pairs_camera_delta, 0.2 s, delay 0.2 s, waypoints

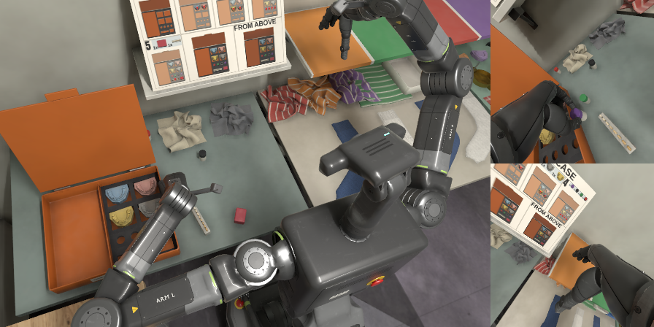R 231 -323 905, -7 51 86, -34 -82 46, 96, tips 15 -12 123, 21 106 124, 4 106 125, -13 107 122, -28 104 102. L -193 99 1061, -6 51 86, 31 83 -47, 11, tips 15 -27 124, 15 -62 125, 7 -45 63, -10 -43 56, -22 -42 50. Base. Camera 1901, 7 -51 -86

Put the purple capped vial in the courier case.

R: position x=+0 y=+0 z=+0 rotation rx=-0.1 ry=+0.0 rz=+0.0 thumb thumb_x=+0 thumb_y=+0 thumb_z=+0 | L: position x=-48 y=+40 z=-24 rotation rx=-0.1 ry=+1.5 rz=+2.7 grip=-11 thumb thumb_x=+2 thumb_y=-17 thumb_z=-5 index index_x=+3 index_y=+17 index_z=-6 middle middle_x=+0 middle_y=+0 middle_z=+0 ring ring_x=+0 ring_y=+1 ring_z=+0 little little_x=+1 little_y=+1 little_z=+1 | base forward=+0 left=+0 turn_left=+0.0
